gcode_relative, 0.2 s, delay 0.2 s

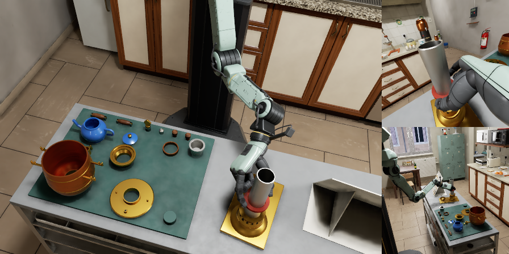R 721 355 161, 54 48 -69, 69 -72 4, 47, tips 19 12 148, 20 102 150, 8 54 76, -14 52 67. Base. Camera 1274 298 1093, -61 -18 -77, -33 94 4

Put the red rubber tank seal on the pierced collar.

G91 G1 X-0.2 Y0.4 Z-15.7 A0.0 B0.0 C0.0 S31.9
